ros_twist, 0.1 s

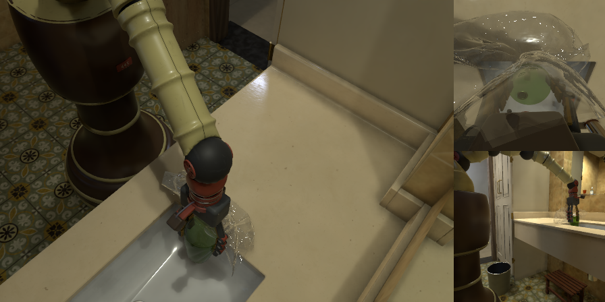R 794 -266 811, 1 -11 -99, 100 5 1, 81. Camera 1045 -508 1623, -37 46 -81, 75 66 3

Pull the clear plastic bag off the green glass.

twist: {linear: {x: -0.001, y: -0.006, z: -0.012}, angular: {x: 0.00, y: 0.00, z: 0.00}}
gripper: {position: 0.071}
